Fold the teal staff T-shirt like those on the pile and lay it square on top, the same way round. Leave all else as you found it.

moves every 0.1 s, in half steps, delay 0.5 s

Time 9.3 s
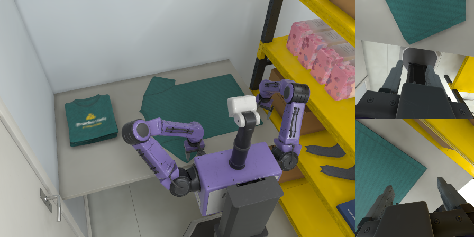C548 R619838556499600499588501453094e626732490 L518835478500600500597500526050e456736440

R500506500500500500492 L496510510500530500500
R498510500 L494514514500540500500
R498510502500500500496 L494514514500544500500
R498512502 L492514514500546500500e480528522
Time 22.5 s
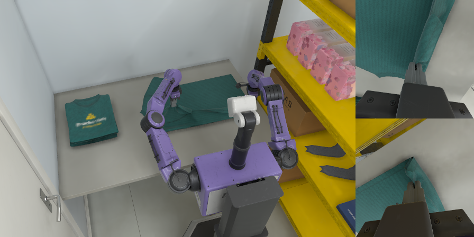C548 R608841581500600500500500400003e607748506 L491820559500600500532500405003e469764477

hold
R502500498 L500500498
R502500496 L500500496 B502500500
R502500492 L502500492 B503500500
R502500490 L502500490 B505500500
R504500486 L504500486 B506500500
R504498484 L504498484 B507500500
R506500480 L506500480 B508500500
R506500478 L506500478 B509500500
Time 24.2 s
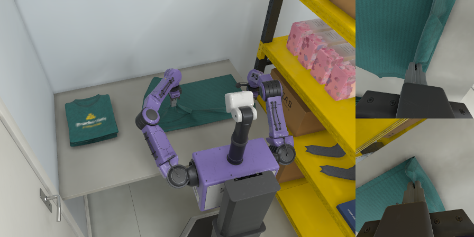C548 R608841582500600500500500400003e605743510 L491820559500600501532500405003e461761481

R512500458 L510500458 B516500500
R512498456 L512500456 B517500500
R512498456 L512498456 B517500500
R512500456 L512500456e480492476 B517500500
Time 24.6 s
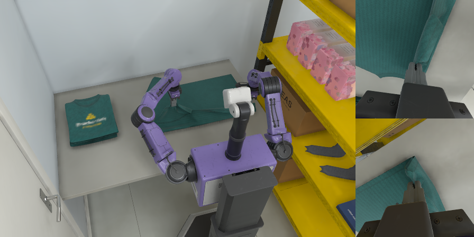C548 R608841582500600500500500400003e604740512 L491820560500600501532501405003e457759483

R512500454 L512500454e480494478 B517500500
R512500454 L514498454e480494476 B518500500
R512500454 L512500454e482492476 B518500500
R512500454 L512500456e484492478 B518500500
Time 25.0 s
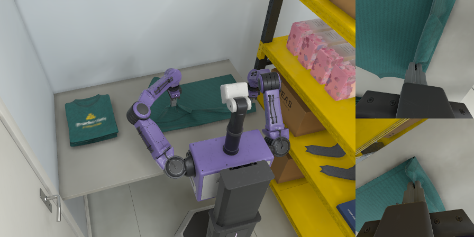C548 R608841582500600500500500400003e602735515 L491820560500600501532501405003e451756486

R512500456 L512500456 B517500500
R512498456 L512498456 B516500500
R512500456 L512500456 B516500500
R512498458 L512498458 B516500500
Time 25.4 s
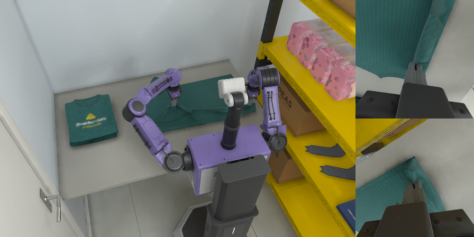C548 R608841582500600500500500400003e601732518 L491820560500600501532501405003e446755489

R512500460 L512500460 B515500499
R510500462 L510500462 B514500499
R510500464 L510500462 B514500500
R510500466 L510500464 B513500500
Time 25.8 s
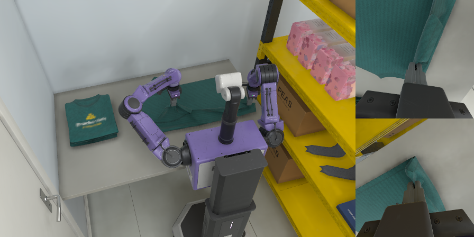C548 R608841582500600500500500400003e600729521 L491820560500600501532501405003e442753492

R508500468 L508500468 B512500500
R508500472 L508500472e490502488 B510500500
R508500472 L506500474 B509500500
R508498476 L506498476 B508500500
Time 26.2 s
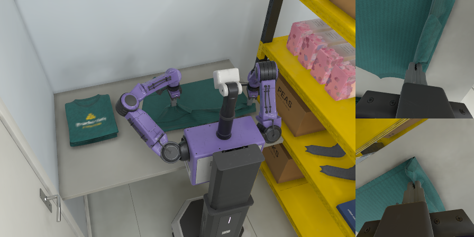C548 R608841582500600500499500400003e599727523 L492820560500600501531500405003e439752495

R506498478 L506498478 B508500500
R504500482 L506498482 B507500500
R504500486 L504500486 B505500500
R504500490 L502500490 B503500500
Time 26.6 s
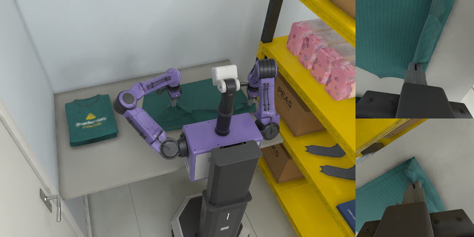C548 R608841582500600500499500400003e598725525 L492820560500600500532500405003e436752497

L502500490 B502500500
R502500494
hold
hold
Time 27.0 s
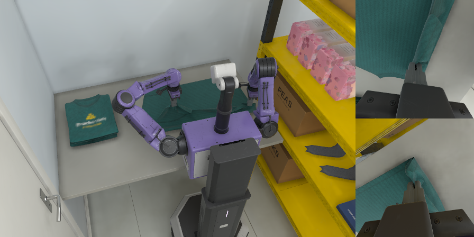C548 R608841581500600500500500400003e598724526 L492820559500600500532500405003e435751499

hold
hold
hold
hold
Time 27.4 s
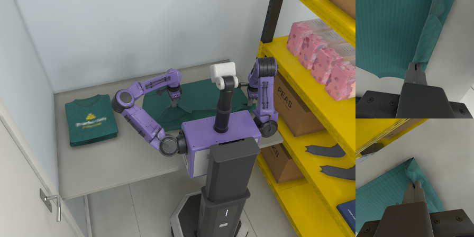C548 R608841581500600500499500400003e598724526 L492820559500600500531500405003e434751499

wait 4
R500502502496504498500 L498506506496500498500
R498504504490506498500 L496512512492498496500
R498506508484510496500 L494520520486498494500
R498508510482512496500 L492524526484498494500
R498510510478514494500 L490530530480498492500
R498510510476514494500 L488532532478496492500
R498510510474516494500 L488538532476496490500
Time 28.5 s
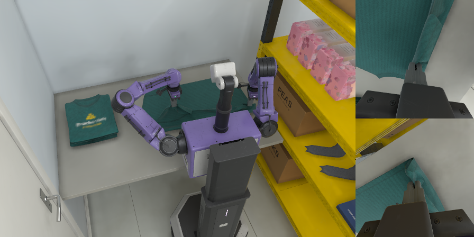C548 R608841581500600500499500400003e598724526 L492820559500600500531500405003e434751499

R496512512472516494500 L488540534476496490500
R496514512470518492500 L490544536474496490500
R498516512468518492500 L490548536472496490500
R498516512468520492500 L490550536472496490500
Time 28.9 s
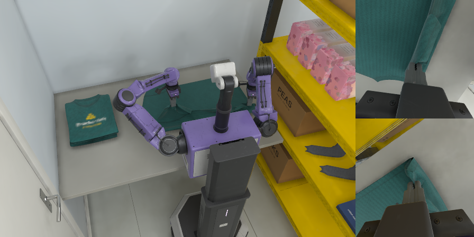C548 R608843582502599489492489401003e594728532 L490824563504599490532489406003e437755505

R498516512468520492500 L488552534472496488500
R498516512470518492500 L490552532474496488500
R498516510470518492500 L490552530474494490500e534562550
R498516508472518492500 L490552528474496490500
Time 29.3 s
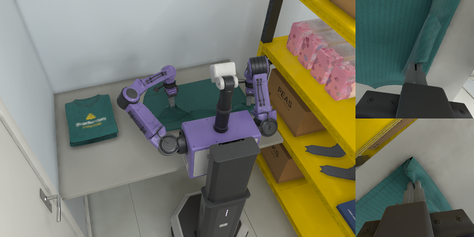C548 R608845584504596473483474405003e592734541 L489830568510597476533474409003e441760513

R498516508472518494500 L492550526476496492500
R498514508474516494500 L492546524478496492500
R498514508476514494500 L494544520480496492500
R498512506480512496500 L494538518482498492500
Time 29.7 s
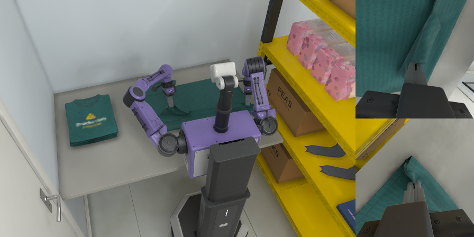C548 R607847586504591459473461412003e592740547 L487837573515592463533460414003e445765520

R498510504484510496500 L496534514484498494500
R500506502488506498500 L496522510
R502504500494504498500
hold
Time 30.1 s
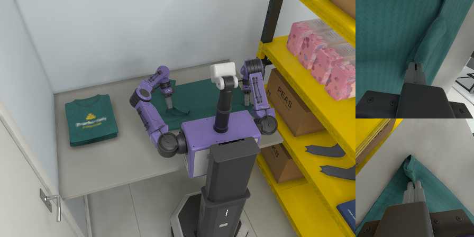C548 R607849587503582443462448423003e594751556 L486846578521584450533446423003e453777528

hold
hold
hold
hold
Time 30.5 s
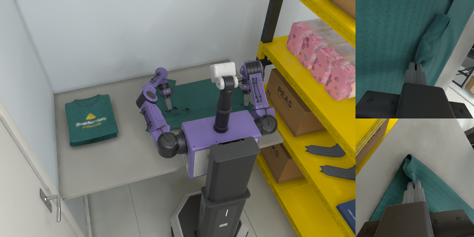C548 R607851588501577436458443430003e595756559 L485851581524579444532439428003e458784532

hold
hold
hold
hold
hold
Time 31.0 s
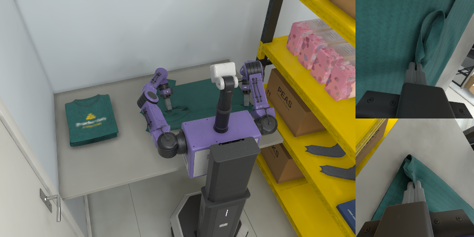C548 R607851588501577436457443430003e595756559 L485851581524579444532439428003e459784532

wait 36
R498500508502500500500 L498500508504500502500
R496500516506500500500 L496500516510500504500
R494500524510500500500 L494500522514500506500
R494500526512500500500 L494500524514500506500
R494498526514500500500 L492500524516500506500
R494498526512500500500 L494500524514500506500
R496498520510500500500 L494500518512500504500
hold
hold
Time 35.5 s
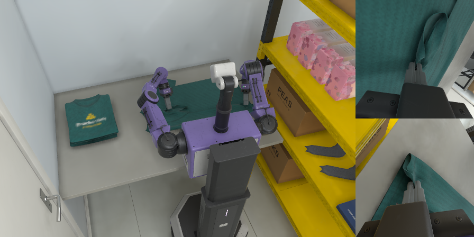C548 R606851591501579439457445428003e595756559 L484851583522583448533444424003e459783532

hold
hold
hold
R500498498500500500510 L502496498500500502510
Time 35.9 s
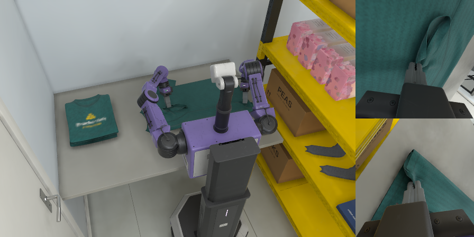C548 R605851594501583444457450425003e595755559 L483851586520586454535450421003e459782532

R500494498500500500523 L502494496500500502523
R502492496 L502492496
R502492498502500500500 L500490498
R502494508512500500500 L498492510508500504500
R500496522522500500500 L494496522518500508500
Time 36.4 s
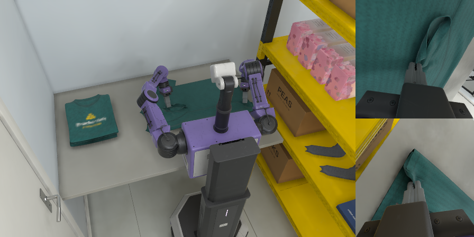C548 R605851595501583444457450425003e594755559 L483851587520587455535450420003e458782532

R498498532532500502500 L490500532526500512500
R498500536536500502500 L488500536532500514500
R500500536538500502500 L488500540534500514500
R500500538538500500500 L488500540534500514500e482480490
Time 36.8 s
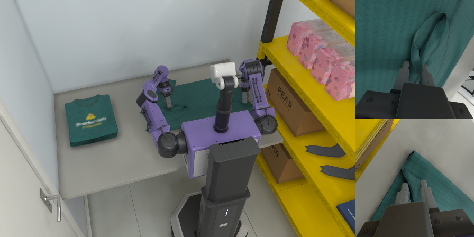C548 R606850594501583445457450424026e594754558 L483850586519587455535451420026e458780531

R500500538538500500500 L490500542532500514500
R498498538538500500503 L490498540532500514504
R492478540534500502500 L490478538528500512500
R482454542530500502505 L490454534524500510503
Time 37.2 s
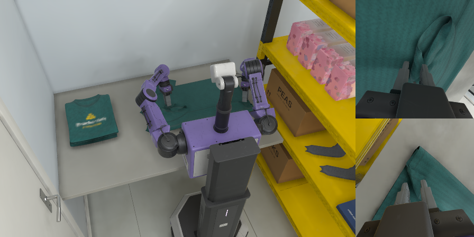C548 R605850598501590456457461418026e593751555 L482850590515592465537462416026e457778530

R476436546524500500500 L492436532518500508500
R472428546522500500504 L492428530516500506503
R472426546522500500500 L492426530516500506500
R472428544520500502500 L492428528516500506500
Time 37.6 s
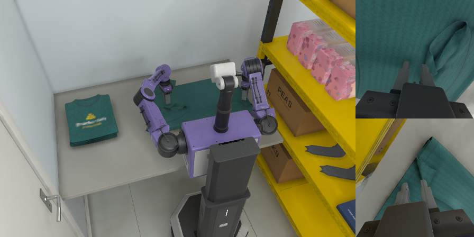C548 R606850604501597476457478412028e592746552 L481850597508598481540480410030e455774529

R480446532516500502500 L494446520
hold
L498488506502500502500
hold
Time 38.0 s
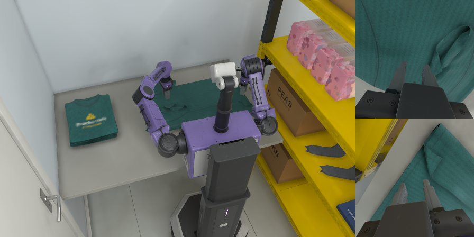C548 R602841612500600492457493410037e590740546 L479841603503600494540494409036e455768527

L500500502
hold
B501500500
B509500500
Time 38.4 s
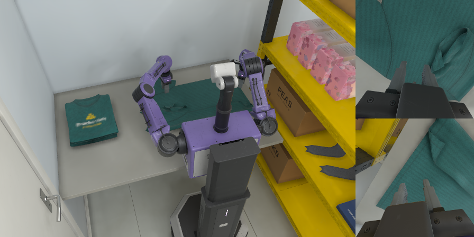C548 R599832617500600500458500409037e589738544 L478833606500600500540500408036e455765526

B524500500
B540500500
B550500500
B552500501
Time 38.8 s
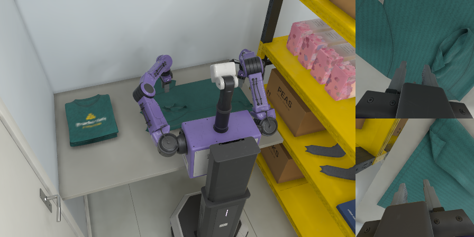C548 R599832617500600500457500409037e589738544 L478832606500600500540500408036e456764526

B548500501
B536500500
B520500500
hold
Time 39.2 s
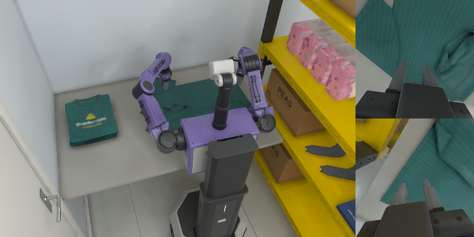C548 R597832625499600501457501410037e587738552 L476832614500600501540501408036e453764535

hold
hold
hold
hold
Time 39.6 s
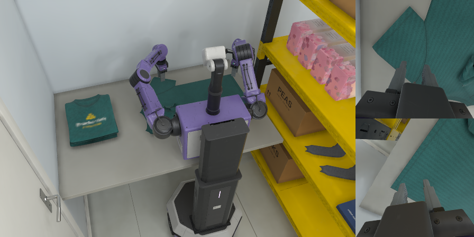C548 R591833646500600500458500409037e582738571 L471833634500600500540500408036e448765554

hold
hold
R500500500500498500500 L500500500500498500500
R498508508500490500500 L494508508502488498500
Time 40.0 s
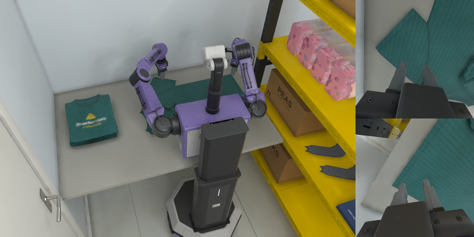C548 R591832646500600500458500409037e581738573 L471832635500600500540500409036e448764555

R496516520498480500500 L486516518504476494500
R494522526498472500500 L480520524506466492500
R494524530498468500500 L478522528508462490500
R494526530498468500500 L478524528508460490500
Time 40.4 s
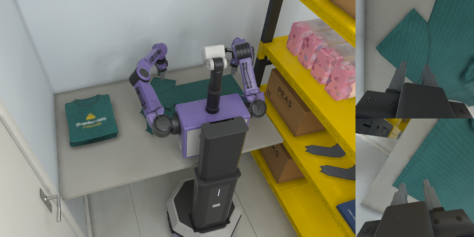C548 R591832646500600500458500409037e581738573 L470833635500600500540500409036e448765555

R494526530498466500500 L476524528510460490500
R494526530498468500500 L476524528508458490500
R494526530498466500500 L476524530508458490500
R494526530498466500500 L478524530508460490500
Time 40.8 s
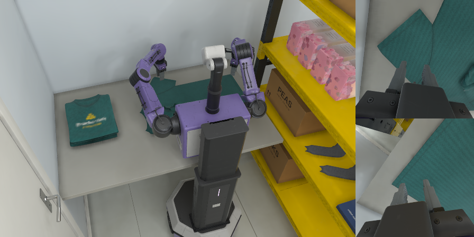C548 R591835649500600499467499406037e583741576 L469835638503600502552501414036e448766556

R494526528498466500500 L478524530510460490500
R494526530498468500500 L478524528510460490500
R496526530498468500500 L476522528510460490500
R494526530498468500500 L476524528508460490500
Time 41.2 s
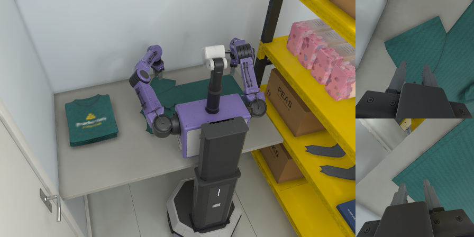C548 R590838653500600498483498402037e584745580 L465838642507600507567501426036e447768556

R494526530498466500500 L476524528508460490500
R494526530498466500500 L478524528508460490500
R494526528500468500500 L480524528508462492500
R496528520500478500500 L486528522506472494500
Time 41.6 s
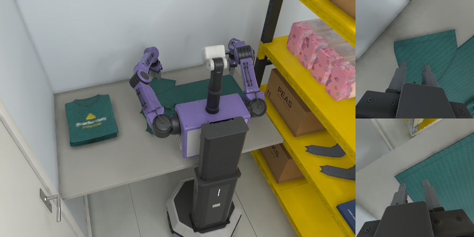C548 R589842658500600496501496400037e586750585 L462842646510599513582499443036e447771557

R498530512 L492530518
R500532506 L498530512
R500530502500498500500 L500530510
R500526500 L502526506
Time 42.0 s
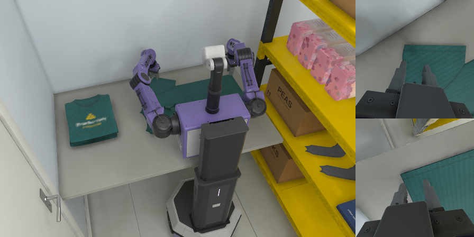C548 R588847663501600495521495402037e588759590 L458846651512597521593496464036e448775558

R500520500 L502522504
R500514500
L500506502
hold
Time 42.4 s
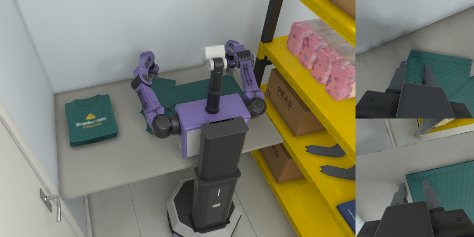C548 R588852665502600495529495404037e588763592 L457851654512596524596495473036e449779560

hold
hold
R500500496500500500495 L502500500500498500494
R502500494500500500490 L504500498500498500490
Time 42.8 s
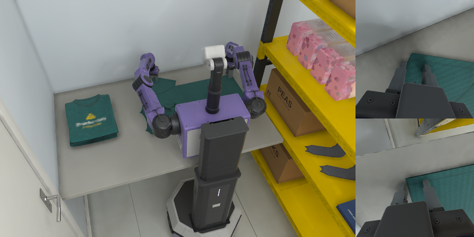C548 R588855666502600495529495404037e588765592 L457854655512596524596495473036e450781560

R502500494 L508500498
R502500492500500500492 L508500498500500500493e496502500
R502500492 L508500498
R502500492500500500497 L508500498500500500496
R502500492 L506500498
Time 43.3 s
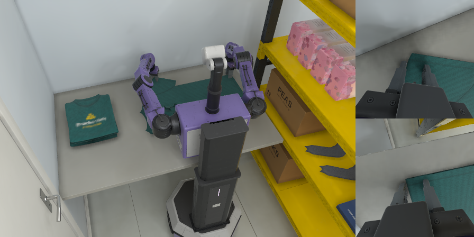C548 R588855665502600495529495404032e588765592 L457854655512596524596495473031e450781560

R502500492500500500494 L508500498500500500495
R504500492 L508500498
R502500492500500500497 L508500498500500500497
R502500492 L508500498
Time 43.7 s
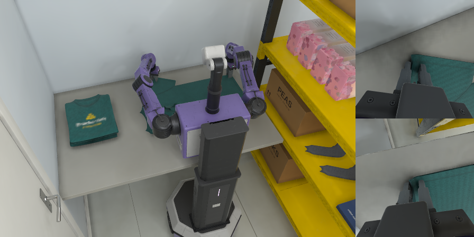C548 R588855664502600495529495404019e588763592 L458854655512596524596495474019e450781560

R502500492 L508502498500500500503
hold
hold
hold
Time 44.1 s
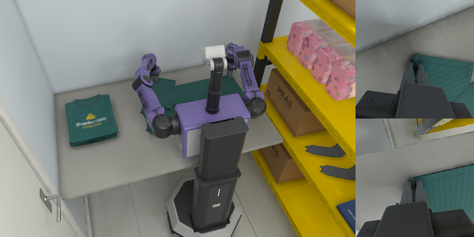C548 R588855663502600495529495404009e588762591 L459854654511596524596495474010e450780560

R500502500500500500490 L500500500500500500495
hold
hold
R500500500
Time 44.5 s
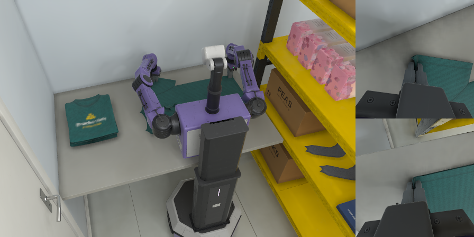C548 R589855662502600495529495404006e588761591 L460854654511596524596495474006e450780560

hold
hold
hold
L502500500
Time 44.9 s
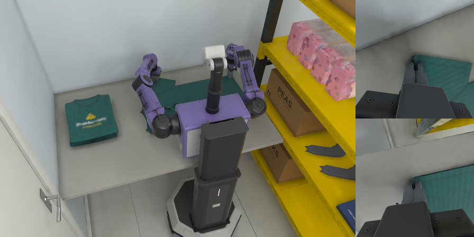C548 R589855662502600495529495404005e588761591 L460854654511596524596495474006e450780560

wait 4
R502494498502500502500 L500484496500506502500
R502486496504500502500 L502468494500512504500
R502480494506500502500 L504450486500518506500
R502474492508500502500 L506440480500524508500
R504472488508500502500 L508434474500526510500
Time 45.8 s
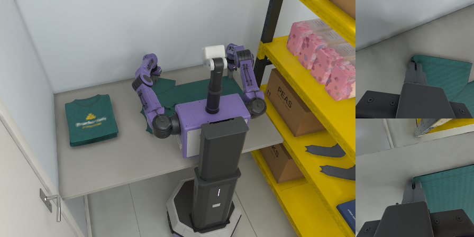C548 R589855662502600495529495404005e588761591 L461854654511596524596495474003e450780560

R504470486508500502500 L510430468498530512500
R506470484508500502500 L512428460498532512500
R506470484510500504500 L514426454498534512500e474444464
R508470480510500504500 L516426448500536514500e472444460
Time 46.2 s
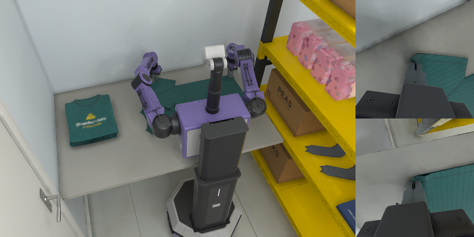C548 R589853661501600497529497404005e588758590 L461850653511597523595497468003e449777559

R508470478512500504500 L518426444500538514500
R508470476512500504500 L520428438498540514500
R508470474512500504500 L522430434498540516500
R508472472512500504500 L522432430498540516500
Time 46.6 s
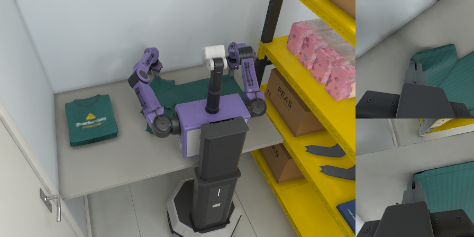C548 R590848659499600502529502404005e588751585 L463837647508597521587504451003e445766554

R508474470512500504500 L523434426498540516500
R510474470512500504500 L523436424498540516500
R510476468512500504500 L525440420498540514500e476462446
R510478468512500504500 L525446420498540514500
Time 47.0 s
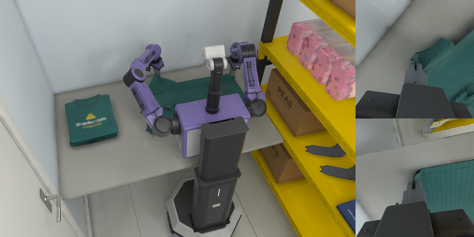C548 R591844656497600508529508405005e589745581 L465827639505598521577509436003e442759549

R510480468510500504500 L525452418498538514500
R510482468510500502500 L525458418498536514500
R510486468510500502500 L525466420498534514500
R510490470510500502500 L525476424498530512500
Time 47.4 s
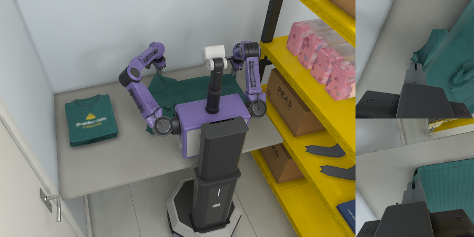C548 R592840651495599516529516406005e591737574 L469816626500598520558516420003e438749538

R510494472508500502500 L523486428498528510500e482490458
R508498476506500502500 L520498436498524508500e482496466
R506502478506500502500 L518506446498522508500e482500472
R504502486 L512508462
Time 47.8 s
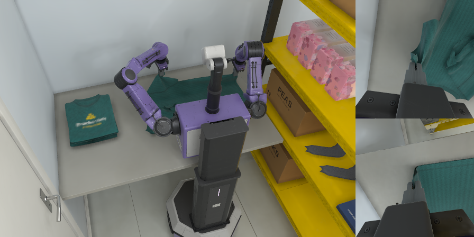C548 R594837646494598521528522407004e594731568 L473809613497598520539520410003e434744529

hold
hold
L500500498500502500500
hold
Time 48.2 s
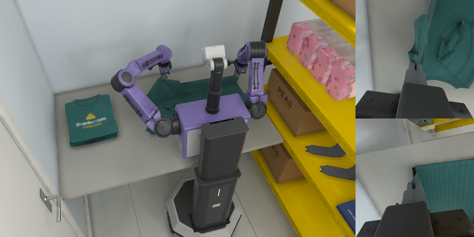C548 R595836642493597525528526408004e595729565 L476807604495598520527521406003e432743524

hold
hold
hold
hold
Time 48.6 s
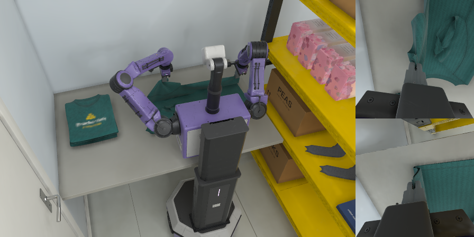C548 R595836641492596526528527408004e596728563 L477808600494598520522521405003e431743522

hold
L500500500
R500500502 L500500502 B499500500
R498500506 L498500506 B497500500
R498498510 L498500510 B495500500
R496498514 L496500512 B494500500
R496498518 L496498516 B492500500
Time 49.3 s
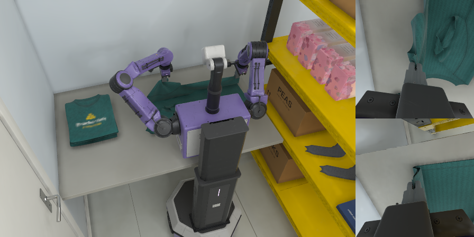C548 R595836641492596526528527408004e596728563 L477808600494598520522521405003e431743522

R494500522 L494498522 B491500500
R492500524 L492500526 B489500501
R492498528 L492500530 B488500501
R492500532 L490500532 B487500500
